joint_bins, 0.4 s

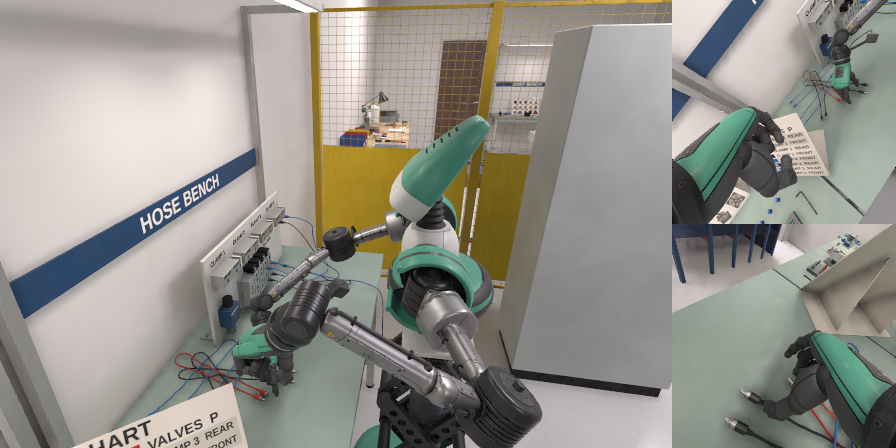R joints 73 -3 -93 56 -68 59 131, 403 184 48, -20 -4 -98, -18 98 0, 49, tips 16 3 124, 15 91 125, 6 44 74, -10 40 66, -21 39 60. L joints 103 115 -68 111 114 -88 -23, 290 483 380, 0 0 -100, -91 42 0, 10, tips 17 -29 107, 18 -65 108, 6 -44 74, -10 -40 66, -21 -39 60. Torso joints 337. Base. Camera 77 950 886, 18 -90 -40, -98 -20 -1

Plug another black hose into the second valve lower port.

122 141 118 149 117 102 153 131 127 127 128 128 128 128 128 128 128 128 128 128 128 128 128 128 128 128 128 128 128 127 26 128 128 128 128 128 128 128 128 128 128 128 128 128 128 128 128 128 128 128
